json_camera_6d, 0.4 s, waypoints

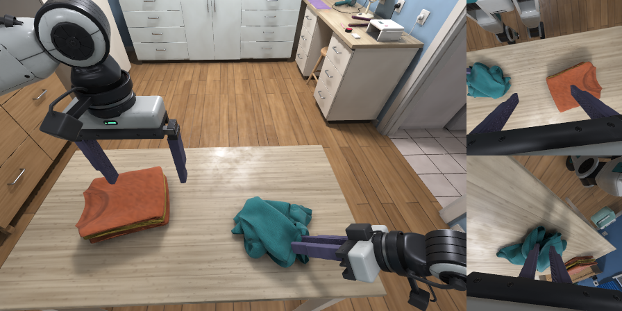R 160 209 503, -60 24 76, -74 17 -65, 24. L -169 39 423, 0 67 74, -100 1 -1, 128. Base. Head -1 48. Camera 1367, 0 -67 -74
{"right": {"position": [0.160, 0.209, 0.503], "rotation": [0.286, 0.955, -0.079, -0.744, 0.169, -0.646], "gripper": 0.024}, "left": {"position": [-0.169, 0.039, 0.423], "rotation": [0.019, 0.738, -0.674, -1.000, 0.014, -0.012], "gripper": 0.128}, "base": [0.000, 0.000, 0.000], "head": [-0.018, 0.831]}

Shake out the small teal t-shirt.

{"right": {"position": [0.158, 0.209, 0.506], "rotation": [0.285, 0.955, -0.079, -0.744, 0.169, -0.646], "gripper": 0.015}, "left": {"position": [-0.169, 0.039, 0.424], "rotation": [0.019, 0.738, -0.675, -1.000, 0.014, -0.013], "gripper": 0.128}, "base": [0.000, 0.000, 0.000], "head": [-0.018, 0.831]}
